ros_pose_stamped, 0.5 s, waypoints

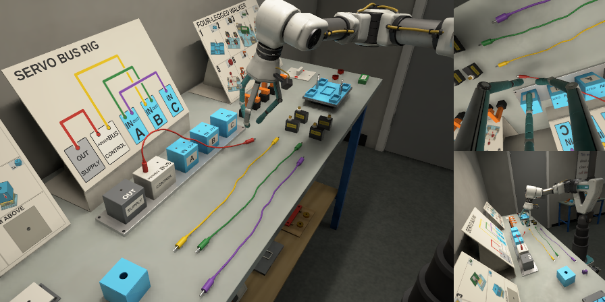R 570 -133 99, 22 -6 -97, 80 58 14, 31, tips 0 -22 200, 19 11 199, -19 11 200. Base. Camera 215 673 610, 39 -72 -57, -88 -47 -1
pose: {position: {x: 0.5697, y: -0.1329, z: 0.0991}, orientation: {x: 0.456, y: 0.883, z: 0.021, w: 0.112}}
gripper: {position: 0.0308}
thumb: {thumb_x: 0.0000, thumb_y: -0.0215, thumb_z: 0.1996}
index: {index_x: 0.0191, index_y: 0.0112, index_z: 0.1994}
middle: {middle_x: -0.0191, middle_y: 0.0105, middle_z: 0.1999}
base: {forward: 0.0000, left: 0.0000, turn_left: 0.000}

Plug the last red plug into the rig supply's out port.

pose: {position: {x: 0.5671, y: -0.1663, z: 0.0570}, orientation: {x: 0.451, y: 0.886, z: 0.006, w: 0.105}}
gripper: {position: 0.0307}
index: {index_x: 0.0188, index_y: 0.0110, index_z: 0.1993}
middle: {middle_x: -0.0196, middle_y: 0.0110, middle_z: 0.2001}
base: {forward: -0.0001, left: -0.0002, turn_left: 0.000}
